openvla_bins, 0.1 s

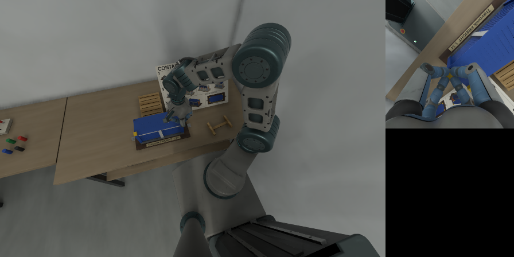R -59 -42 736, 1 47 88, -26 -85 46, 9, tips 0 -14 156, 14 0 156, 0 15 156, -14 0 156. Base. Head -17 62. Camera 786, 0 -47 -88

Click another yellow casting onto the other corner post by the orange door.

128 128 128 128 127 127 0 128 128 128 128 128 128 128 128 128 128 128 128 128 128 128 128 128
